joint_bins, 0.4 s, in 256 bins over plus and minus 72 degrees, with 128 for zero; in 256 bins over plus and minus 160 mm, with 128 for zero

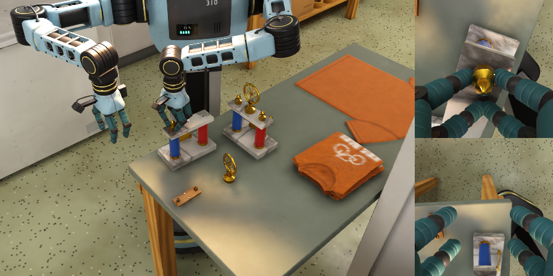R joints 101 67 -95 113 -84 93 16, 436 -281 240, 0 0 -100, -87 -49 0, 49, tips 19 -33 131, 19 33 131, -19 32 131, -19 -32 131. L joints 93 -3 -101 96 -88 79 -36, 329 -105 153, 0 1 -100, -70 -71 0, 15, tips 19 15 130, 19 -16 130, -19 -5 131, -19 4 131. Torso joints 754. Base. Camera 1320 -154 985, -73 11 -67, 15 99 0

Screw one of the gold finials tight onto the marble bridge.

128 128 128 128 128 128 128 114 128 128 128 128 128 128 128 128 128 128 128 128 127 129 128 128 128 128 97 0 128 128 129 128 128 127 128 128 128 128 128 128 128 128 128 128
